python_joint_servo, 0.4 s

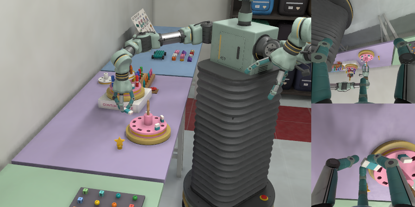R joints 84 27 -87 70 -130 109 78, 605 -189 95, -1 0 -100, -33 94 0, 23, tips 0 -19 146, 18 9 146, -18 9 146. L joints 21 102 6 117 -85 107 51, 324 381 341, 17 -39 -91, 61 76 -22, 142, tips 0 82 147, 71 -41 147, -71 -41 147. Torso joints 329. Base. Camera 1384 1116 831, -54 -73 -43, -80 59 1
right.servo_j([1.472, 0.472, -1.512, 1.215, -2.263, 1.894, 1.367])
right.gripper.move(0.023)
right.move_thumb(0.000, -0.019, 0.146)
right.move_index(0.018, 0.009, 0.146)
right.move_middle(-0.018, 0.009, 0.146)
left.servo_j([0.374, 1.784, 0.099, 2.041, -1.488, 1.862, 0.887])
left.gripper.move(0.142)
left.move_thumb(0.000, 0.082, 0.147)
left.move_index(0.071, -0.041, 0.147)
left.move_middle(-0.071, -0.041, 0.147)
torso.move(0.329)
base.move(0.000, 0.000, 0.000)

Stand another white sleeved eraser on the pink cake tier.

right.servo_j([1.382, 0.460, -1.501, 1.187, -2.287, 1.799, 1.395])
right.gripper.move(0.020)
right.move_thumb(0.000, -0.020, 0.146)
right.move_index(0.015, 0.009, 0.146)
right.move_middle(-0.015, 0.008, 0.146)
left.servo_j([0.376, 1.783, 0.098, 2.041, -1.489, 1.862, 0.886])
